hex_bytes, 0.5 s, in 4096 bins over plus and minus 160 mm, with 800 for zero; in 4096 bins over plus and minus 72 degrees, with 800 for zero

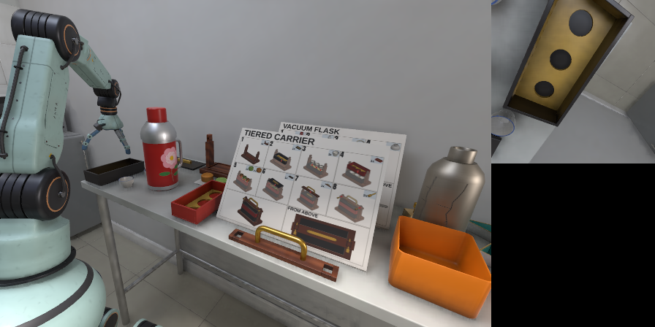R -571 265 941, -9 100 5, -88 -10 46, 142, tips 0 -100 134, 86 50 135, -85 49 135. Base. Camera 1238, 1 32 95, 100 -3 0

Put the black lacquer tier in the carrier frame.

8127D2A728008008000008008288257D57EB81881A7EE8248047FE800
